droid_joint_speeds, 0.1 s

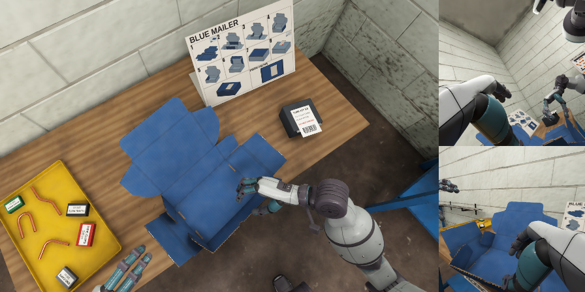R joints 17 13 0 137 46 -73 10, 520 -78 117, 10 59 -80, 93 24 29, 47, tips 21 25 153, 30 90 155, 6 94 154. L joints 16 52 8 114 143 -57 -79, 542 269 234, 26 -81 -53, -16 50 -85, 119, tips 21 14 152, 30 -129 154, 6 -130 155. Torso joints 467. Base. Camera 483 57 978, 28 -18 -94, -56 -83 0

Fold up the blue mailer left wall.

[-0.26, 0.05, -0.09, 0.14, -0.21, 0.21, 0.24, 0.64, 0.000, 0.000, 0.000, 0.000, 0.000, 0.000, 0.002, -0.014, 0.000, -0.01, 0.00, 0.00, 0.00, 0.00, 0.00, 0.00, 0.00, 0.000, 0.000, 0.000, 0.000, 0.000, 0.000, 0.000, 0.000, 0.000, 0.002, 0.000, 0.000, 0.00]
